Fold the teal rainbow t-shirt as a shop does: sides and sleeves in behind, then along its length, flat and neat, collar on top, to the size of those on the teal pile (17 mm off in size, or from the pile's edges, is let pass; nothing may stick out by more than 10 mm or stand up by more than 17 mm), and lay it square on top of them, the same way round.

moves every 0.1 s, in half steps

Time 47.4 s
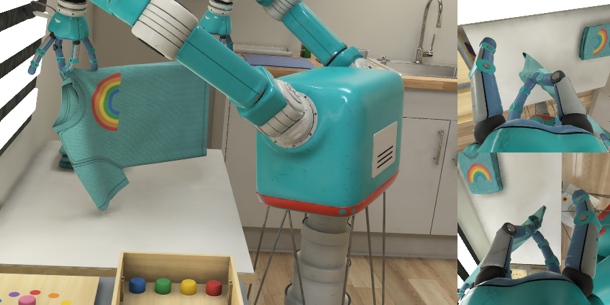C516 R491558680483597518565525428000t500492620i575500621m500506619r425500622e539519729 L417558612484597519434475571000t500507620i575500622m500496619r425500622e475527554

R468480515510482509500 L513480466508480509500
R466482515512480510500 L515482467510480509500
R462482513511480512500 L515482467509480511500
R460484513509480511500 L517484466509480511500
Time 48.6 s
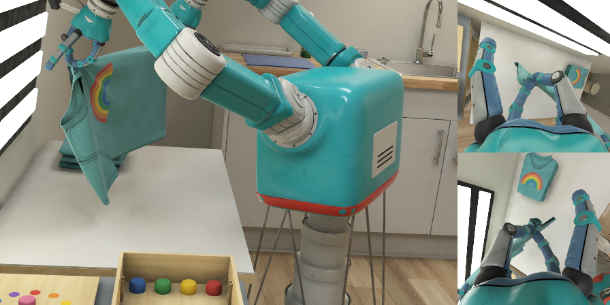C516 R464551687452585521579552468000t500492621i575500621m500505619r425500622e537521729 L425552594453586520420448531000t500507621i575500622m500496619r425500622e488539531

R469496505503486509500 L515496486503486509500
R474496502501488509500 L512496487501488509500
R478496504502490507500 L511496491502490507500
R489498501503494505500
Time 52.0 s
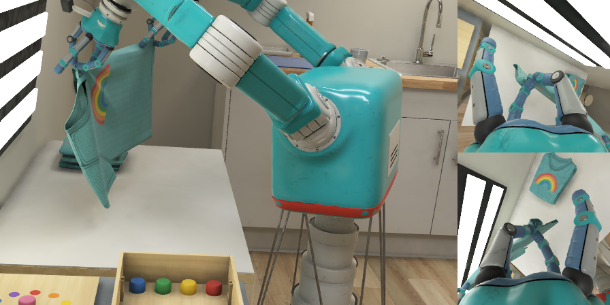C516 R456551685445582515579557478000t500492621i575500621m500505619r425500622e530524731 L429552587446583516420444521000t500507621i575500622m500496619r425500622e503532528

R504498535502510501500 L476496543499508502500 B494508525
R506496533500508500500 L477496541499508502500 B493509527
R506496533500508500500 L477496541500508500500e479478533 B492510528
R506496533500508500500 L477496541502508501500 B492511530
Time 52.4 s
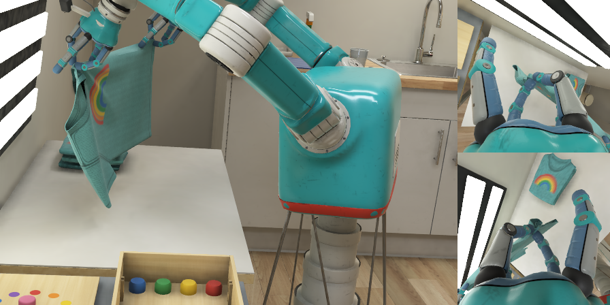C516 R456551685445582516579558478000t500492621i575500621m500505619r425500622e528524733 L428552588446583516420444521000t500507621i575500622m500496619r425500622e507528530

R504496533500508500500 L477496539502508501500 B492512532
R502498534500508500500 L475498540500508500500 B492513532
R505498537500510500500 L476496545499508502500 B492514533
R507496538500510500500 L475496547499510502500 B492515532
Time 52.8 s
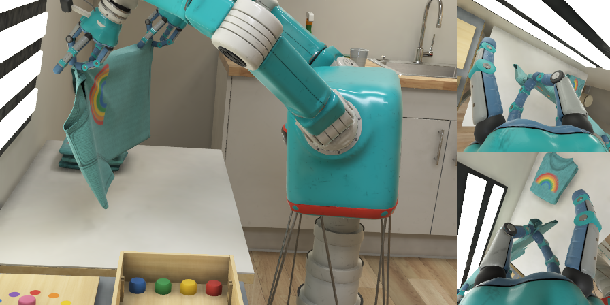C516 R455551684445582516579557478000t500492621i575500621m500505619r425500622e524524734 L429551586446583515420444520000t500507621i575500622m500496619r425500622e511525532

R506496540500510500500 L475498547500510500500 B491516532
R506498540500510500500 L472496548500510500500 B491517532
R508496540500510500500 L474496549500510500500 B491518535
R506496533500508500500 L477496541501508503500 B491519533
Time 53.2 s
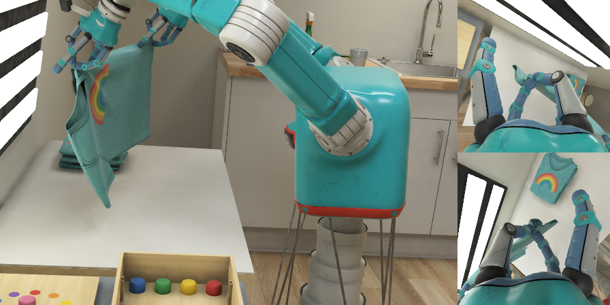C516 R456551684445582516579557478000t500492621i575500621m500505619r425500622e521525736 L428552586446583516420444521000t500507621i575500622m500496619r425500622e514523536

R506498535500508500500 L476498543499508502500 B491520532
R507496538500510500500 L477496547500508500500 B492521532
R507496538500510500500 L477496547500508500500 B492522532
R506498535500508500500 L474498542500510500500e475496538 B491523527
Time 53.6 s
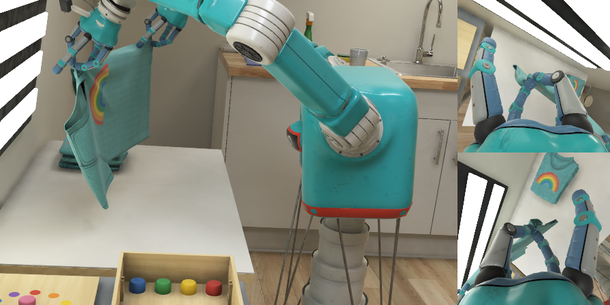C516 R455551684445582515579557478000t500492621i575500621m500505619r425500622e518525737 L428552586446583515420444520000t500507621i575500622m500496619r425500622e517523540

R508498540500510500500 L474498549500510500500 B491524528
R512494535502508501500 L482492543501508503500 B492525531
R507496525502506501500e511494518 L482498530501506503500 B492526528
R504498528500508500500 L479500535500508500500 B492527525
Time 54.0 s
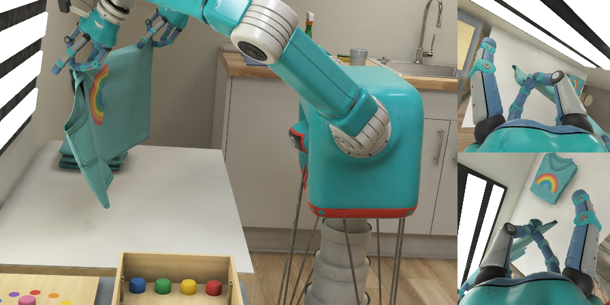C516 R455551684445582516579558478000t500492621i575500621m500505619r425500622e517525739 L428552586446582516420443520000t500507621i575500622m500496619r425500622e519523544

R508496534500508500500 L482494543500508500500 B492527527
R508496528500506500500 L485494533499506502500 B493528525
R506498521500506500500 L486498525499504502500 B494529525
R505498523500506500500 L485498527500506500500 B494530521
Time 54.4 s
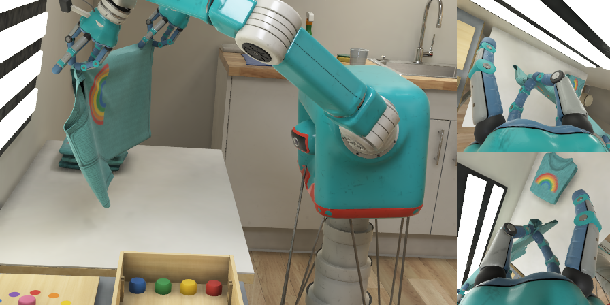C516 R456551684445582516579558478000t500492621i575500621m500505619r425500622e515525740 L428552587446582516420443521000t500507621i575500622m500496619r425500622e521524548

R508496528500506500500 L487496534500506500500 B495531518
R511494526500506500500 L490496531500506500500 B495531519
R507496517500506500500 L490496520 B496532513
R505498518500506500500 L488498524500504500500 B497532513
